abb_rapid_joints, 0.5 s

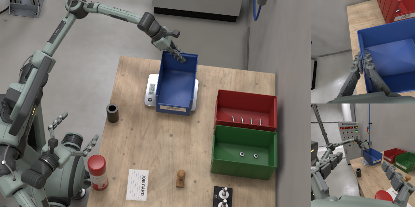R joints 71 42 5 125 -75 81 34, 381 -127 326, 41 91 -7, 87 -41 -27, 116. L joints 138 60 -121 88 -83 66 26, 679 386 111, 64 -2 -77, -1 -100 2, 2. Torso joints 226. Camera 711 -957 1747, -6 56 -83, 99 13 2
T_ROB_R: MoveAbsJ [71.3,42.3,4.8,124.9,-74.6,80.5,33.6], vmax, fine, tool0;
T_ROB_R: g_MoveTo 116.0;
T_ROB_L: MoveAbsJ [138.0,59.9,-121.3,88.0,-83.3,65.6,25.8], vmax, fine, tool0;
T_ROB_L: g_MoveTo 2.1;
Set_torso [226.5];

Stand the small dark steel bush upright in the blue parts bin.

T_ROB_L: MoveAbsJ [138.0,60.2,-121.2,88.5,-83.8,65.3,26.2], vmax, fine, tool0;
T_ROB_L: g_MoveTo 63.6;
